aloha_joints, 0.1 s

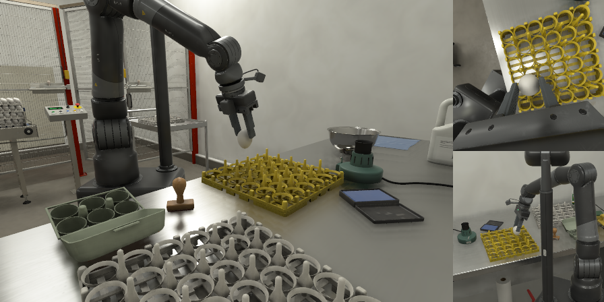R joints -26 11 40 113 16 53 101, 210 465 146, -26 25 -93, 71 70 -1, 43. Camera 951 438 276, -97 -3 -24, -3 100 -1
[-0.445, 0.189, 0.707, 1.974, 0.288, 0.917, 1.762, 0.39]

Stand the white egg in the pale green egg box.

[-0.404, 0.158, 0.694, 1.988, 0.314, 0.941, 1.719, 0.34]
